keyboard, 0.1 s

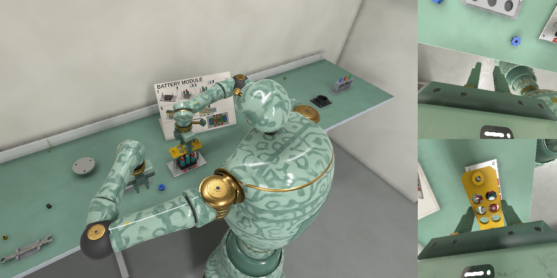R -91 841 784, 1 100 1, 50 0 -86, 58. L -243 819 545, 0 100 0, 87 0 50, 28. Base. Camera 966, 1 71 71, 100 -2 0

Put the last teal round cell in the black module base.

R> f1 x10
